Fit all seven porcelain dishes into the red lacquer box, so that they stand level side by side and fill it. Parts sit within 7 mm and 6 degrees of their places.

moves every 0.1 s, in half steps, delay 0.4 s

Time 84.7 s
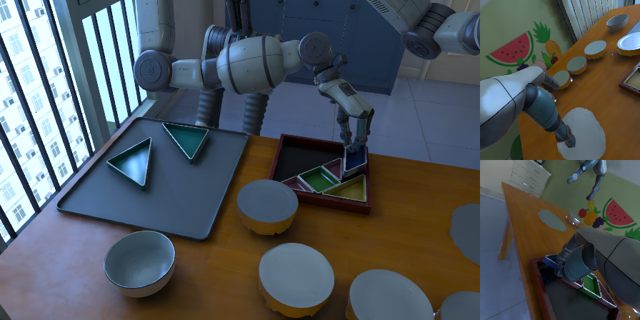C539 R574637438510598482553479418000t521548653i529566655m505566655e443614490 L630595375500600500553500585119t521513652i530370654m506370654e632583497

hold
R501504498499500502500e506508511
R501506498499502502500e512514523
R500508500e512516529
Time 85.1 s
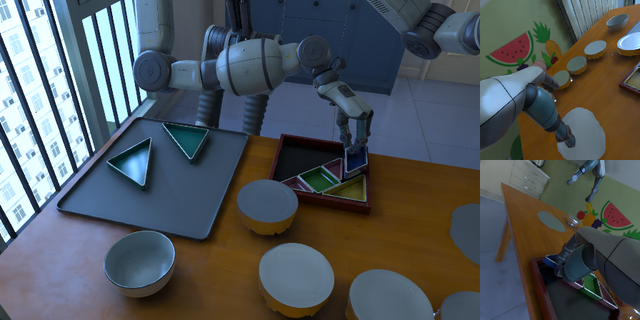C539 R574638437511597479553477419000t521549653i530566654m506566654e442615491 L630595375500600500553500585119t521513652i530370654m506370654e632583497

R500508500e509512526
R500510500
R500508500
R500506500
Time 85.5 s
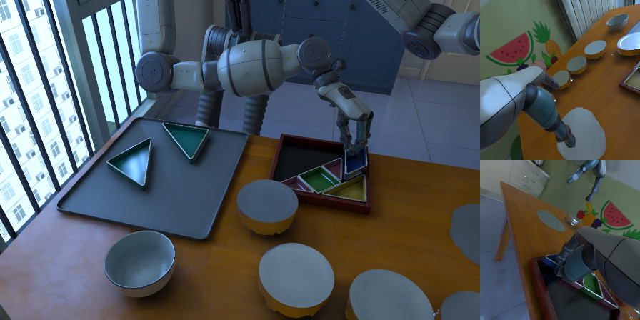C539 R574639437510597479553477418000t521549653i530566654m506566654e443616493 L630595375500600500553500585119t521513652i530370654m506370654e632583497

R500508500
R500508500
R500508500
R501506498
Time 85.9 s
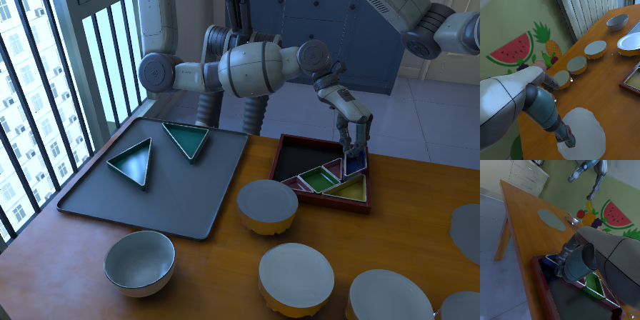C539 R574641437510597479553477418000t521549653i530566654m506566654e444618497 L630595375500600500553500585119t521513652i530370654m506370654e632583497

R501506498
R501508498
R500508500
R498506499
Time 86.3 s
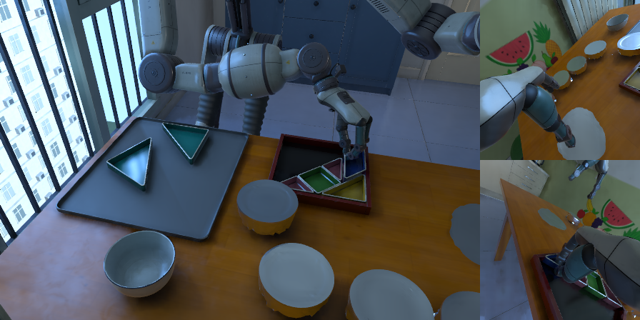C539 R574642437510597479553477418000t521549653i530566654m506566654e444618497 L630595375500600500553500585119t521513652i530370654m506370654e632583497

R498504499
R500504500
hold
R500500500
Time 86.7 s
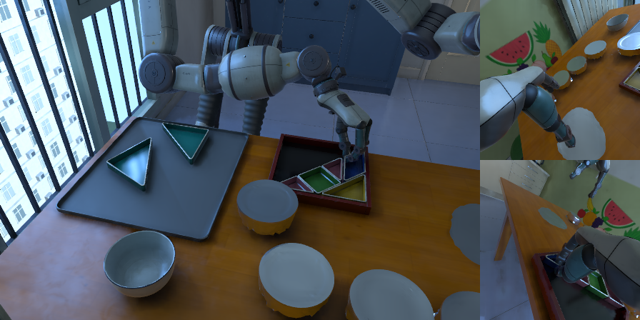C539 R575644437510597479553477418000t521549653i530566654m506566654e444618498 L630595375500600500553500585119t521513652i530370654m506370654e632583497

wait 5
Rt501514495i499491496m500495497
Rt500505499i500497499m500498499
Rt500499500i501500500m500501500
Ri501500500
Rt500499500i500500499
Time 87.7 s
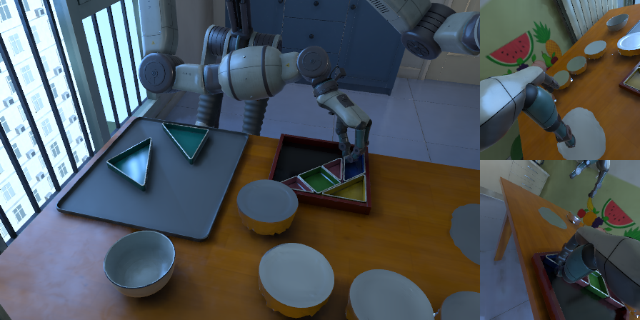C539 R574644437510597479553477418000t521549652i530566654m506566654e444618498 L630595375500600500553500585119t521513652i530370654m506370654e632583497

Rt500499500i499501500m500501500
Rt500497500i499503500m500503500
Rt500493500i500506500m500508499
Rt500491501
Rt500491501i500504500m500504500
Rt500491501
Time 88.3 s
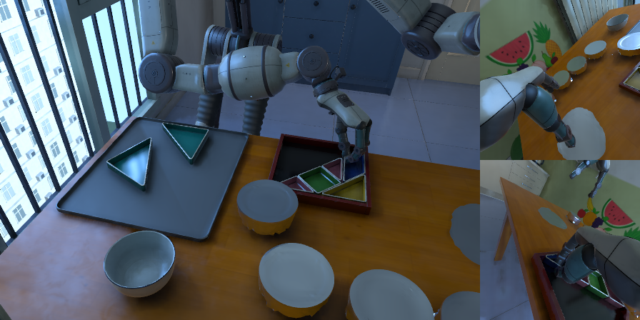C539 R575644437510597479553477418001t521547653i530569654m506569655e444618498 L630595375500600500553500585119t521513652i530370654m506370654e632583497

R500500503t500492501
R500500503t500493501
hold
Rt500496501
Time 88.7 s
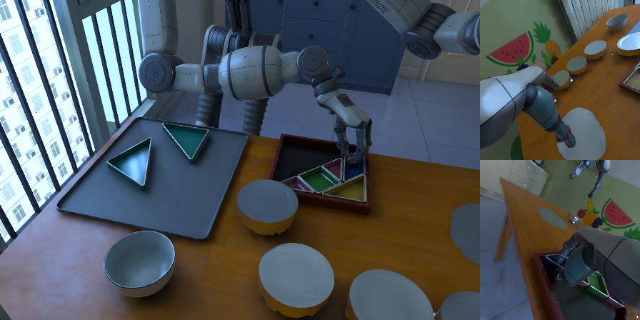C539 R575644437510597479553477418013t521542652i530575654m506576654e444618498 L630595375500600500553500585119t521513652i530370654m506370654e632583497

Rt500497501
hold
R500500500t500498501
R500490500
R498480499t500499501
R493468499t500503500
R486464501t500505499
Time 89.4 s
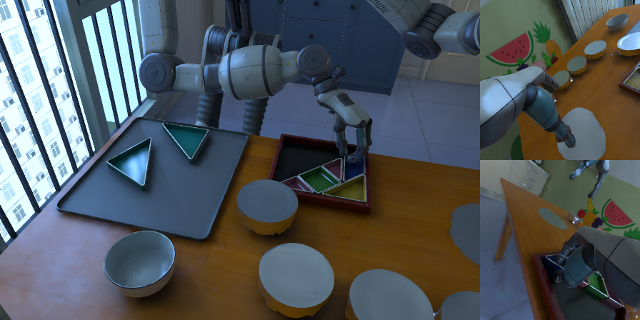C539 R575644437510597479553477418017t521537653i530575654m506575654e444618498 L630595375500600500553500585119t521513652i530370654m506370654e632583497

R473462503
R461466503502498501500e468494488
R446472501502496501500t500501500
R438478499502496501500
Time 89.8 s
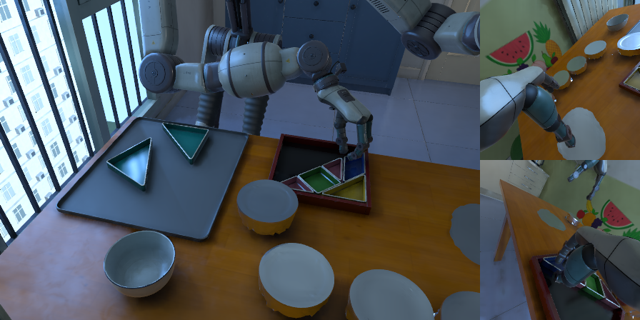C539 R574640437510597479553477418018t521536654i530575654m506575654e444618497 L630595375500600500553500585119t521513652i530370654m506370654e632583497

R429486500502496501500e433496495
R425488499503494503500
R418490500503494503500
R412492501503494503500e412486504
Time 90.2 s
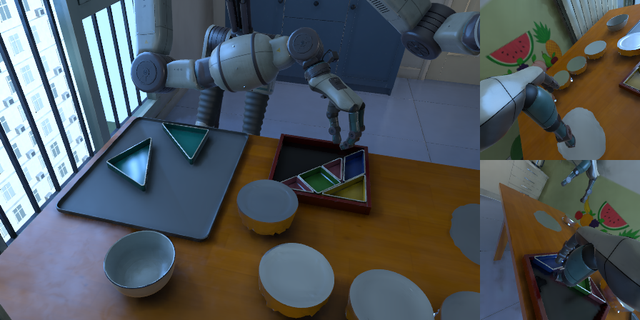C539 R566632438510597479554477419015t521540653i530575654m506575654e438617496 L630595375500600500553500585119t521513652i530370654m506370654e632583497

R407496501503494503500
R402498497504494501500
R402498497504494501500e399474510
R402494497503494503500
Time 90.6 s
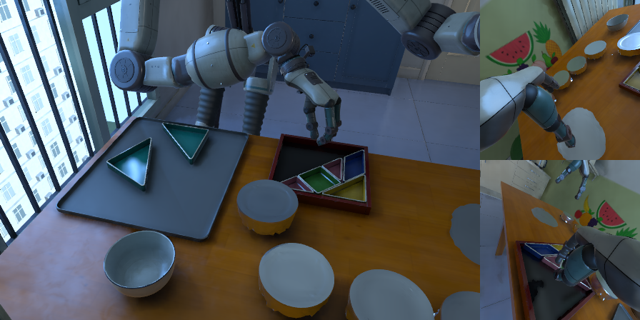C539 R550630438510598481557478421014t521540653i530575654m506575654e422616496 L630595375500600500553500585119t521513652i530370654m506370654e632583497

R401494499503494503500
R399498500504492501500e398460520
R399502500504492501500
R398502496503492503500
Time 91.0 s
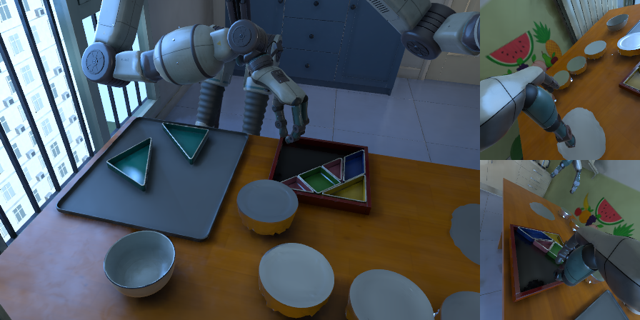C539 R530629438510598483561480423014t521540653i530575654m506575654e402612498 L630595375500600500553500585119t521513652i530370654m506370654e632583497

R398504496504494501500e401444529
R397502494504494501500
R396504495504492501500
R396504495503492503500
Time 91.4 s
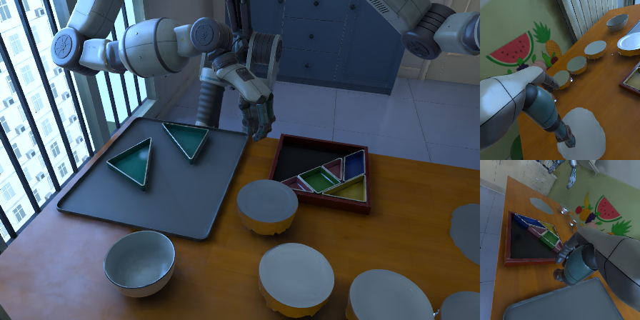C539 R509628438510598485565482426014t521540653i530575654m506575654e380604503 L630595375500600500553500585119t521513652i530370654m506370654e632583497

R395504497503494503500
R399506498504494501500e425428541
R405506500504494501500
R412506501504494501500
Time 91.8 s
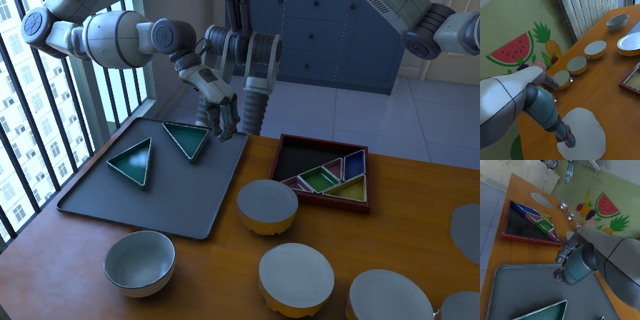C539 R487629437509599488569485429014t521540653i530575654m506575654e360592510 L630595375500600500553500585119t521513652i530370654m506370654e632583497

R413506499504494501500
R413504494502494501500
R416506494502494501500
R422510496504494501500
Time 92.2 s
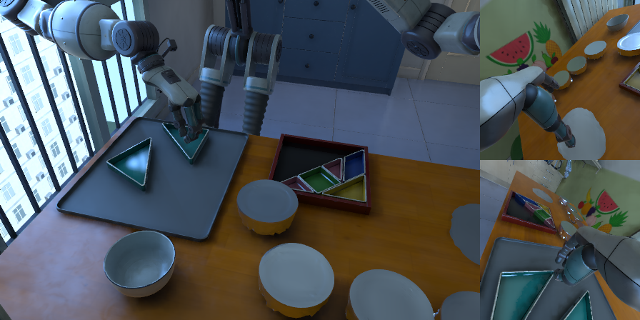C539 R466630437509599490573487432014t521540653i530575654m506575654e344578519 L630595375500600500553500585119t521513652i530370654m506370654e632583497

R426512497504494501500e470450522
R432512497
R438514499502498501500
R446516498
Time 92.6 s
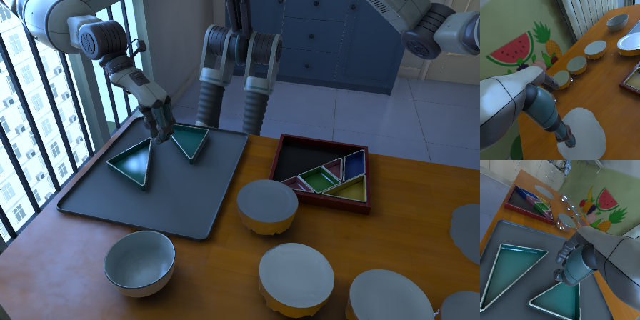C539 R448631437508599491576488436014t521540653i530575654m506575654e334566527 L630595375500600500553500585119t521513652i530370654m506370654e632583497

R454518498
R463520500
R473522501
R484522500
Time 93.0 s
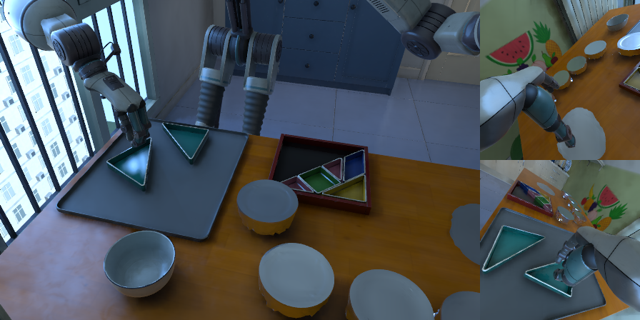C539 R433633436508599493578490438014t521540653i530575654m506575654e329557533 L630595375500600500553500585119t521513652i530370654m506370654e632583497

R493514499
hold
R500500500
hold
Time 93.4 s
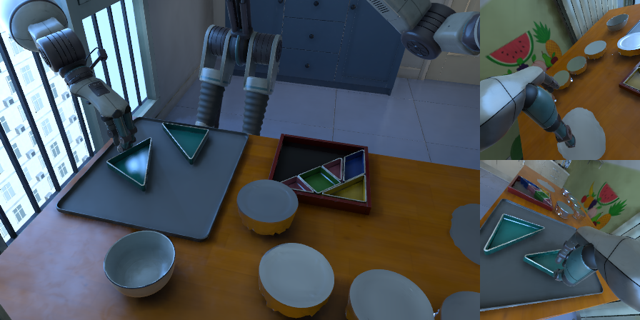C539 R425637436508599494578490438014t521540653i530575654m506575654e328555536 L630595375500600500553500585119t521513652i530370654m506370654e632583497

hold
R500506500
R500512497
R500514500
R500510500
R502510501
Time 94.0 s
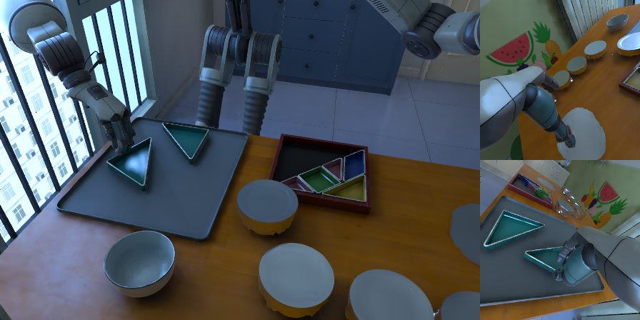C539 R424639436507600494578490438014t521540653i530575654m506575654e328555536 L630595375500600500553500585119t521513652i530370654m506370654e632583497

R500510500
R500512500
R501510498
R501512498e501500493
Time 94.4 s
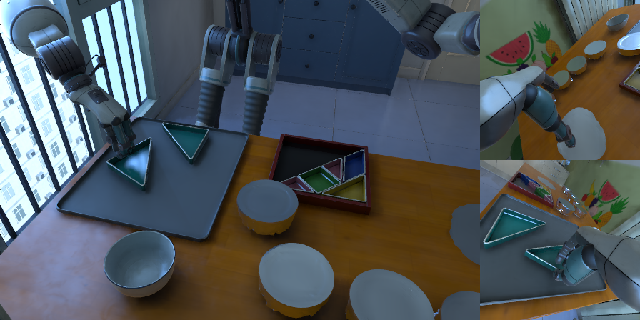C539 R424642436508600494578490438014t521540653i530575654m506575654e328556536 L630595375500600500553500585119t521513652i530370654m506370654e632583497

R500512500
hold
hold
hold
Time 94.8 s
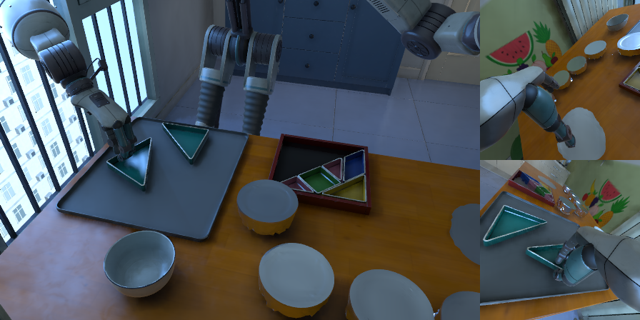C539 R424644436508600494578490438014t521540653i530575654m506575654e329557536 L630595375500600500553500585119t521513652i530370654m506370654e632583497

hold
Rt500501500i500499500m500498500
Rt500505500i500496500m500495500
hold
Rt500505500i500496500m500495500
Rt500504500i500495500m500495500
